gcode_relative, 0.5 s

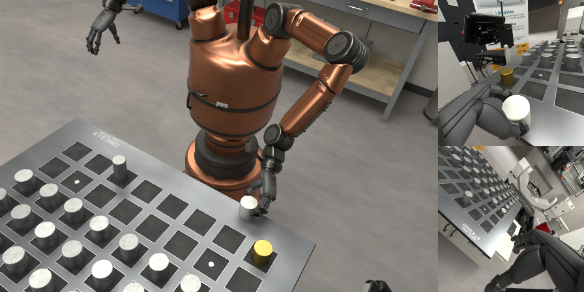R 417 -281 1165, -1 1 -100, 100 -9 -1, 81, tips 13 -10 103, 18 89 104, 3 89 105, -11 90 102. L 545 367 936, 52 -37 -77, -57 -82 1, 45, tips 13 -11 104, 20 -68 105, 5 -68 105, -9 -35 49. Camera 1228 607 1808, -65 -34 -67, -53 85 8

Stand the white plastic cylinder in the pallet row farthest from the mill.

T2 G91 G1 X6.8 Y-30.5 Z64.2 A0.0 B0.0 C-1.8 S29.9
T2 M100 (ring) 0.0 -0.8 -1.7
